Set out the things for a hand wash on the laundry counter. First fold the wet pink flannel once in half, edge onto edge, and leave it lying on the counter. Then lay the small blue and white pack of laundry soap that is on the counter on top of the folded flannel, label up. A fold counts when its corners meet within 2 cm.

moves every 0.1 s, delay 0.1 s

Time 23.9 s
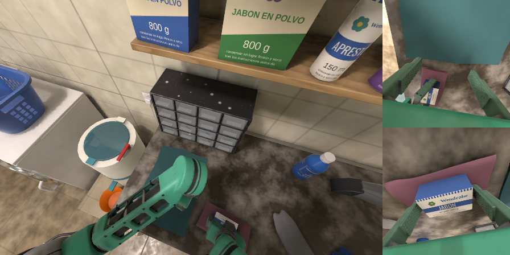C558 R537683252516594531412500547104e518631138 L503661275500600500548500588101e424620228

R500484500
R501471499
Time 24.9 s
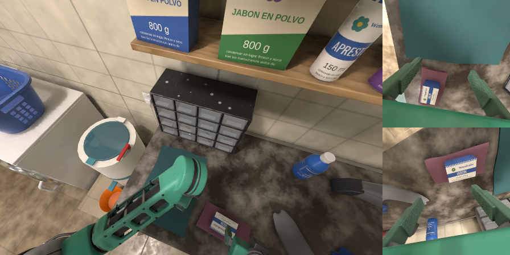C558 R549651240516594531412499547104e514626136 L503661275500600500548500588101e424620228

R505495495
hold
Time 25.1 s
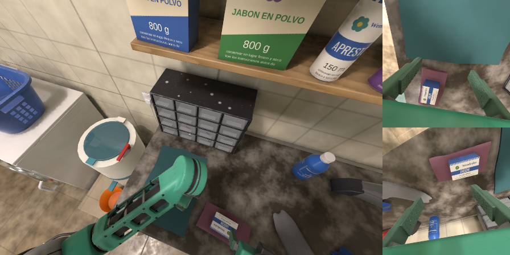C558 R550649239516594531412500547104e513625136 L503661275500600500548500588101e424620228

hold
hold
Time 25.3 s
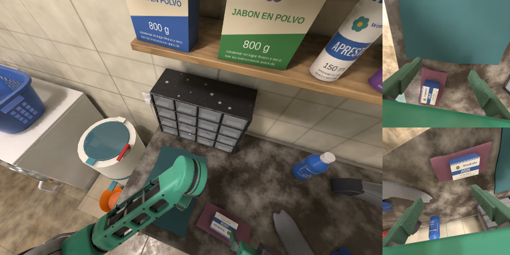C558 R550649239516594531412500547104e513625136 L503661275500600500548500588101e424620228

hold
hold
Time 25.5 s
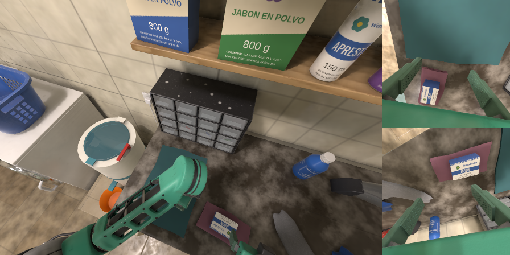C558 R550649239516594531412500547104e513625136 L503661275500600500548500588101e424620228

hold
hold
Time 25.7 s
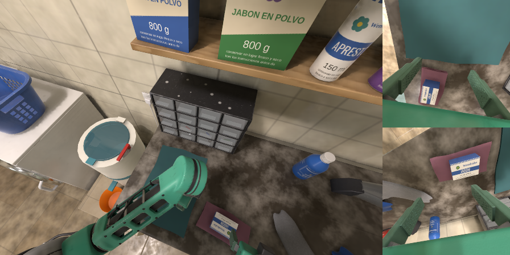C558 R550649239516594531412500547104e513625136 L503661275500600500548500588101e424620228

hold
hold
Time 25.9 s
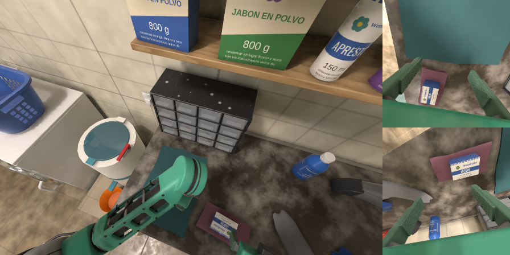C558 R550649239516594531412500547104e513625136 L503661275500600500548500588101e424620228

done
